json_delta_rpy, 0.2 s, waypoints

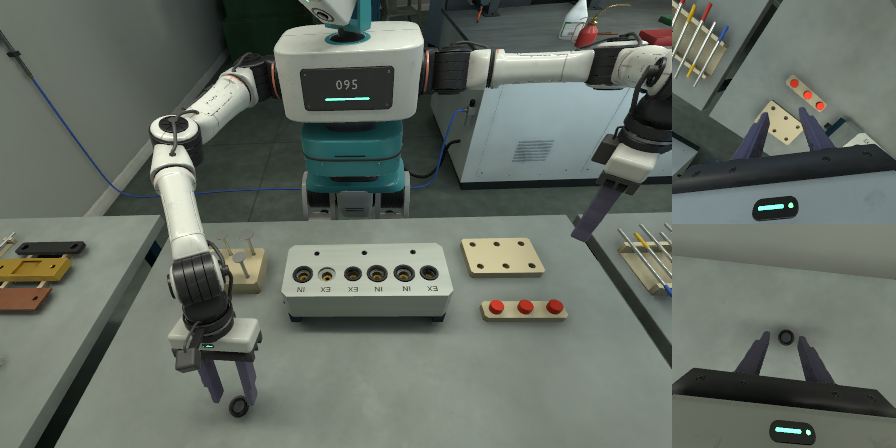R 694 -180 60, 29 1 -96, 0 -100 -1, 53. L 418 445 228, 0 0 -100, 78 -63 0, 55. Base. Camera 861 58 664, -70 -11 -71, -9 99 -7

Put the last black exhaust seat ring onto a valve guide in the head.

{"right": {"position": {"x": 7.8, "y": -5.2, "z": -14.9}, "rotation": {"roll": -0.7, "pitch": -1.4, "yaw": 2.9}}, "left": {"position": {"x": -0.3, "y": 0.0, "z": 0.2}}, "base": {"forward": 0.0, "left": 0.1, "turn_left": 0.0}}
